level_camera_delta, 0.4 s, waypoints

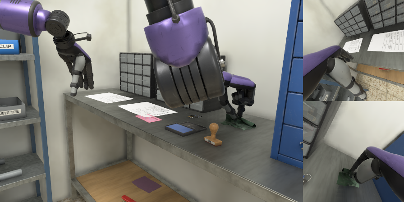R 387 280 1000, 28 95 9, 90 -30 33, 0, tips 27 71 216, 29 96 218, 12 79 110, -17 75 98, -39 74 89. L -348 198 1161, 0 100 0, -11 0 -99, 168, tips 26 19 216, 37 -182 218, 7 -183 219, -22 -184 213, -49 -181 180. Camera 1207, 0 22 98, 100 -1 0

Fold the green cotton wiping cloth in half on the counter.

R506505508495491515501t501515495i502484494m500500500r500500500l501499500 L500500500
